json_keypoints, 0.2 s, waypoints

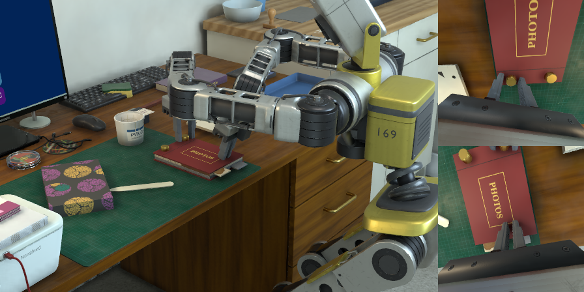R 362 75 41, 34 -5 -94, -15 -99 0, 9. L 515 31 43, 0 0 -100, 43 90 0, 31. Base. Camera -524 1561 843, 47 -78 -41, -86 -52 -1
{"right": {"points": [320.5, 81.4, 153.8, 364.0, 89.7, 41.3, 359.6, 60.9, 41.3]}, "left": {"points": [515.6, 30.7, 163.2, 526.4, 54.0, 43.3, 504.6, 7.9, 43.2]}, "base": [0.0, 0.0, 0.000]}

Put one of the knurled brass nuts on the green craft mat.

{"right": {"points": [320.7, 81.2, 150.9, 363.7, 89.4, 38.2, 359.3, 60.2, 38.3]}, "left": {"points": [515.6, 30.7, 163.2, 530.2, 51.7, 43.2, 500.7, 10.2, 43.2]}, "base": [-0.1, 0.0, 0.000]}
